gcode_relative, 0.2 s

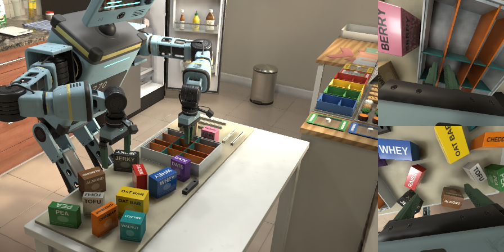R 440 -371 166, 0 0 -100, 0 -100 0, 110. L 495 46 66, 0 0 -100, 0 -100 0, 18. Base. Camera 1202 -1352 876, -41 81 -43, 88 47 5

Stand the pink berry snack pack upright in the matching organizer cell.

T2 G91 G1 X2.8 Y4.8 Z32.5
